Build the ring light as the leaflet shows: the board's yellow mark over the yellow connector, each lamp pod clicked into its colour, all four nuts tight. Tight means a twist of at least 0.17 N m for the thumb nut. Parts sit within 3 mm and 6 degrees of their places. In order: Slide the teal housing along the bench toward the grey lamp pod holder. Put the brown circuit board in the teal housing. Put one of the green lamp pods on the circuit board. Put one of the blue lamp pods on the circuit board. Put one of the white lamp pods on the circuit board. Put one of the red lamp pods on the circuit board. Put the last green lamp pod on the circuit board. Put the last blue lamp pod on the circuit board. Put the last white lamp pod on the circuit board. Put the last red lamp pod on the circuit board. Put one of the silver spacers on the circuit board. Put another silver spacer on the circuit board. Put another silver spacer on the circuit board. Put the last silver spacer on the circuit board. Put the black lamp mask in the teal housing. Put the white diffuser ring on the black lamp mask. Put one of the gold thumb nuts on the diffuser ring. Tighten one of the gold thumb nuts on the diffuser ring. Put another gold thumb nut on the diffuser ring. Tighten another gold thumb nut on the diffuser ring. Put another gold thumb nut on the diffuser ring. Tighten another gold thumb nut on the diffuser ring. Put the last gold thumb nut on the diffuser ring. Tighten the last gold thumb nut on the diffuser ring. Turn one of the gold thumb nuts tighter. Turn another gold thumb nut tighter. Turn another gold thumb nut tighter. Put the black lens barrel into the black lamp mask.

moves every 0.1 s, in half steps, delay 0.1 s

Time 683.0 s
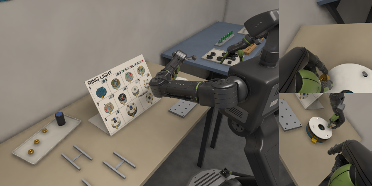C534 R637644541499600499402499522072t515488623i515605624m507544575r490540567l479539559e735616530 L558678562501600501520501402001t515460624i515433625m506457574r490459566l479461560e524639470

Lt502483493m500500497r500500497
Lt500486494i501514495m500500497r500500497l501499498
L495498497t501484492i502516493m500500497l500500498
Lt501481489i503520491m500500497r500500497l500500498
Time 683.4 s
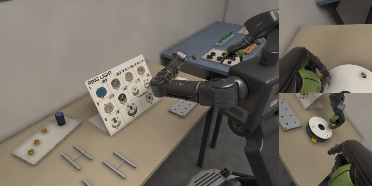C534 R638644541499600499402499522072t515488623i515605624m507544575r490540567l479539559e735616530 L559678562501600501519501402000t518451621i517442623m506456570r490459562l479460556e524639471

Lt498506504i499497503m500500505r500501504l500501504
Lt497507504
L498500496i499499502
Li500505500
